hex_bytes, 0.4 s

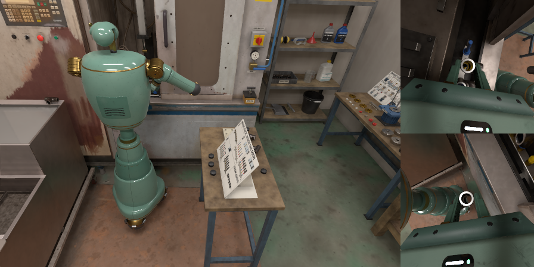R -377 932 1711, -53 84 10, 18 0 98, 32. L -446 904 1974, 54 84 5, 7 1 -100, 31. Base. Camera 1991, 2 61 80, 100 -3 0

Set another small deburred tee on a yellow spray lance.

800800800800800800FF97B2802868800800800FF6800800800
